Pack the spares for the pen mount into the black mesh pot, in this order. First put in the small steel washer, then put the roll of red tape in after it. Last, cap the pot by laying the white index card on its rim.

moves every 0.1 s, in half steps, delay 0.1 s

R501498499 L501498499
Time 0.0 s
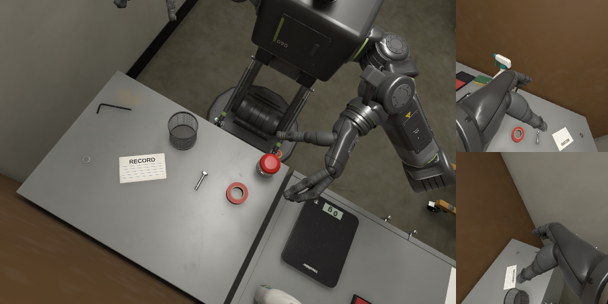C570 R474632372482556419403504524096t515488623i521606624m504606625r487607622l472604602e475619474 L546631288416553492494505600096t515512623i521394624m504394625r487393622l472396602e643655295

Rm500498500
Ri498500500m500481499r500489501l500498501
Ri496500500m500456485r500458494l502476507
Ri495500500m502444462r502436467l506446496
Rm502458456r503448447l507438468
Ri498500500m502482468r502476456l504462454
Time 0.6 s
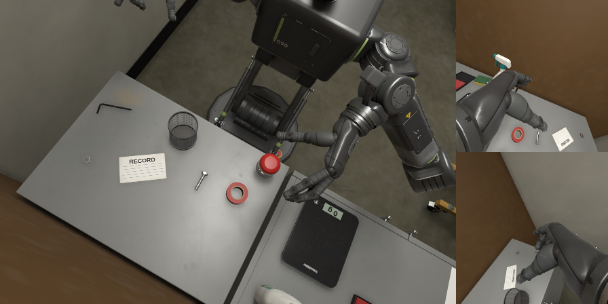C570 R474632372482556419403504524076t515488623i517605624m505553600r488551604l476564606e475619474 L545630288416553492494505600096t515512623i521394624m504394625r487393622l472396602e643655295

Rm501496486l502488462
Rm500499494l500500484
Ri500499500m500500496r500501495l501500494
R489502499500500497500t500506501i499494501m500500497
R467508499499500490500t500511501i499489501
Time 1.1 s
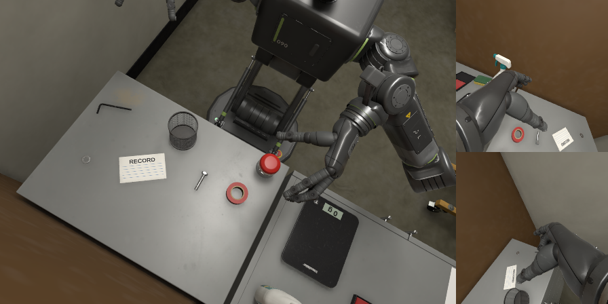C570 R473632372482556419403504524071t515488623i516604624m506544575r490540568l479539560e475619474 L545630288416553492494505600096t515512623i521394624m504394625r487393622l472396602e643655295

R439516498498500483500t500512501i500485498r500500499
R414526494497498476500t500511499i500486493
R400540487499496472500t500511494i500487486
R396554480500494470500t500513486i501489485 L500500500
R405568469504492472500t500511484i501490490
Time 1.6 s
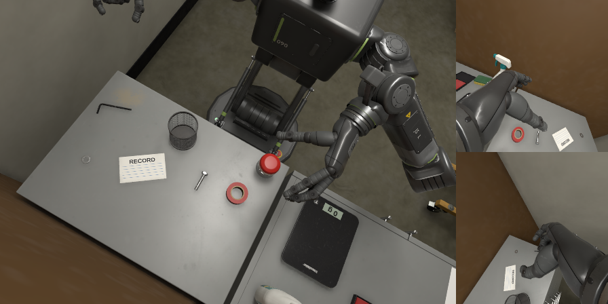C570 R456639370495557418405522522040t515507621i515581615m506544575r490540566l479539559e464639471 L545630288416553492494505600096t515512623i521394624m504394625r487393622l472396602e643655295

R417578458506488476500t501509488i501495496
R432586451510484481500t500504494
R447590443511482485500t500503498i500497500e510448515
R460588440515482490500t500505499e522370518
R473584436516480494500t501505499i501495498m500500499r500500499e515360484
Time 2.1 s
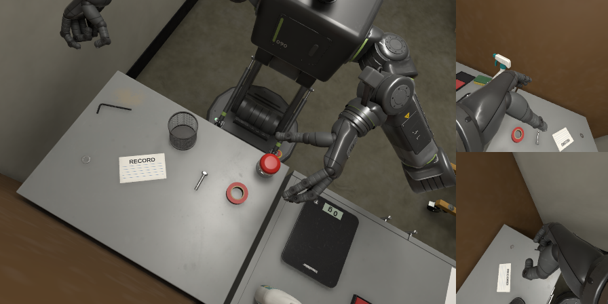C570 R438660359516562423409539512025t516518607i516573608m506544575r490540566l479539559e458654465 L545631288416554492494505600096t515512623i521394624m504394625r487393622l472396602e643655295

R482582428516476497500t501503500i500499500
R489586421517474501500t501502499i501495498
R496588418520472504500t500498501i500501501
R503584417522470510500t500500501m500500501
R508576418525468513500t500500501
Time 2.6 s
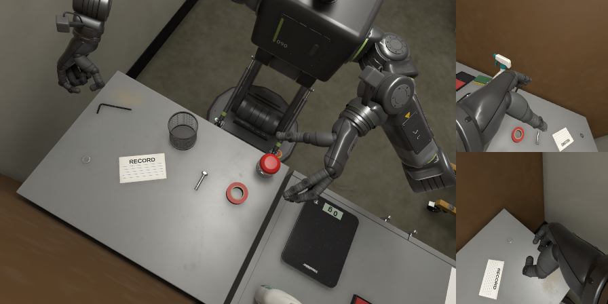C570 R434682342531573439408539499020t517522606i517569607m506544574r490540566l479539559e459627452 L545631288416554492493505600096t515512623i521394624m504394625r487393622l472396602e643655295

R510568424525470516500t500501500
R511560431524470518500
R508552440521472521500
R505542445523472523500
R499530453523476525500
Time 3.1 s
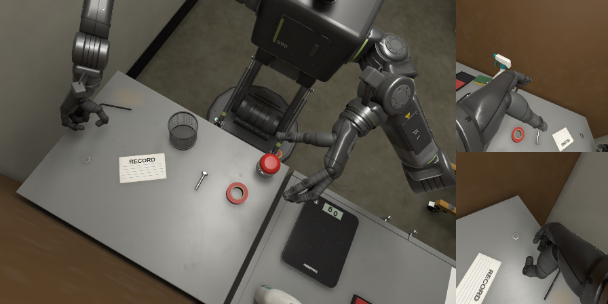C570 R435698326532588464405527482020t517523607i517571608m506544575r490540566l479539559e459621423 L545631288416554492493505600096t515512623i521394624m504394625r487393622l472396602e643655295

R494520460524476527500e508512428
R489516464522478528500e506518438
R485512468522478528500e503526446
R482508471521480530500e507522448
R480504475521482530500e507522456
